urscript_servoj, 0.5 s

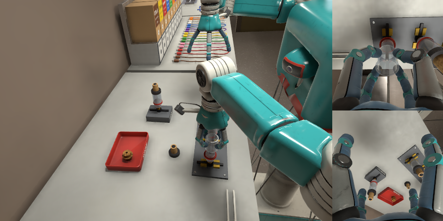R joints 93 29 -50 91 96 -113 -7, 416 -48 256, 0 0 -100, 0 100 0, 126, tips 0 -73 123, 72 0 123, 0 72 123, -72 0 123. L joints 68 71 -56 118 -87 94 13, 404 285 123, 0 1 -100, 67 -74 0, 32, tips 0 21 123, 22 0 123, 0 -24 123, -23 0 123. Torso joints 459. Base. Camera 425 689 564, 19 -76 -63, -98 -16 -10
servoj([1.6150, 0.5027, -0.8684, 1.5910, 1.6700, -1.9803, -0.1227]) # right
rq_move(0) # right
set_thumb([0.000, -0.073, 0.123]) # right
set_index([0.072, 0.000, 0.123]) # right
set_middle([0.000, 0.072, 0.123]) # right
set_ring([-0.072, 0.000, 0.123]) # right
servoj([1.1888, 1.2313, -0.9845, 2.0533, -1.5200, 1.6479, 0.2346]) # left
rq_move(191) # left
set_thumb([0.000, 0.021, 0.123]) # left
set_index([0.022, 0.000, 0.123]) # left
set_middle([0.000, -0.024, 0.123]) # left
set_ring([-0.023, 0.000, 0.123]) # left
set_torso([0.459])
set_base([0.000, 0.000, 0.0000])

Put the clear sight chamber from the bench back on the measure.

servoj([1.6182, 0.5028, -0.8670, 1.5885, 1.6719, -1.9824, -0.1231]) # right
servoj([1.1965, 1.2392, -1.0194, 2.0508, -1.5276, 1.6176, 0.2256]) # left
rq_move(220) # left
set_thumb([0.000, 0.012, 0.120]) # left
set_index([0.011, -0.001, 0.118]) # left
set_middle([-0.001, -0.010, 0.117]) # left
set_ring([-0.010, -0.001, 0.117]) # left
set_torso([0.457])
set_base([0.000, 0.000, -0.0002])
